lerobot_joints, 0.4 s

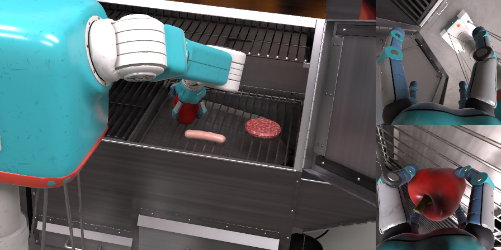R joints 58 36 -68 52 69 -38 -124, 668 -256 290, 52 19 -83, -79 46 -39, 83, tips 0 -51 124, 43 0 124, 0 45 123, -44 0 123. L joints 87 38 -66 103 -85 96 -8, 411 83 544, 0 0 -100, 0 -100 0, 126, tips 0 73 123, 73 0 123, 0 -73 123, -73 0 123. Torso joints 596. Camera -953 -557 1079, 87 16 -46, 21 -98 6
{"right_j1.pos": 58.1, "right_j2.pos": 35.6, "right_j3.pos": -68.4, "right_j4.pos": 52.3, "right_j5.pos": 69.0, "right_j6.pos": -37.7, "right_j7.pos": -124.2, "right_grip.pos": 65, "right_thumb_x.pos": 0.0, "right_thumb_y.pos": -51.0, "right_thumb_z.pos": 123.6, "right_index_x.pos": 43.3, "right_index_y.pos": 0.0, "right_index_z.pos": 123.7, "right_middle_x.pos": 0.0, "right_middle_y.pos": 45.0, "right_middle_z.pos": 123.5, "right_ring_x.pos": -43.7, "right_ring_y.pos": 0.0, "right_ring_z.pos": 123.4, "left_j1.pos": 87.1, "left_j2.pos": 38.3, "left_j3.pos": -65.7, "left_j4.pos": 102.6, "left_j5.pos": -85.0, "left_j6.pos": 96.3, "left_j7.pos": -8.0, "left_grip.pos": 100, "left_thumb_x.pos": 0.0, "left_thumb_y.pos": 72.7, "left_thumb_z.pos": 123.1, "left_index_x.pos": 72.8, "left_index_y.pos": 0.0, "left_index_z.pos": 123.1, "left_middle_x.pos": 0.0, "left_middle_y.pos": -72.8, "left_middle_z.pos": 123.1, "left_ring_x.pos": -72.8, "left_ring_y.pos": 0.0, "left_ring_z.pos": 123.1, "t1.pos": 596.0}

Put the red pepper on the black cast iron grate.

{"right_j1.pos": 58.2, "right_j2.pos": 36.2, "right_j3.pos": -68.3, "right_j4.pos": 53.4, "right_j5.pos": 68.7, "right_j6.pos": -38.0, "right_j7.pos": -123.4, "right_grip.pos": 50, "right_thumb_x.pos": 0.0, "right_thumb_y.pos": -33.0, "right_thumb_z.pos": 121.3, "right_index_x.pos": 16.4, "right_index_y.pos": 0.0, "right_index_z.pos": 116.8, "right_middle_x.pos": 0.0, "right_middle_y.pos": 17.6, "right_middle_z.pos": 116.6, "right_ring_x.pos": -15.4, "right_ring_y.pos": 0.0, "right_ring_z.pos": 116.5, "left_j1.pos": 87.1, "left_j2.pos": 38.4, "left_j3.pos": -65.7, "left_j4.pos": 102.6, "left_j5.pos": -85.0, "left_j6.pos": 96.2, "left_j7.pos": -8.0, "left_grip.pos": 100, "left_thumb_x.pos": 0.0, "left_thumb_y.pos": 72.7, "left_thumb_z.pos": 123.1, "left_index_x.pos": 72.8, "left_index_y.pos": 0.0, "left_index_z.pos": 123.1, "left_middle_x.pos": 0.0, "left_middle_y.pos": -72.8, "left_middle_z.pos": 123.1, "left_ring_x.pos": -72.8, "left_ring_y.pos": 0.0, "left_ring_z.pos": 123.1, "t1.pos": 596.0}
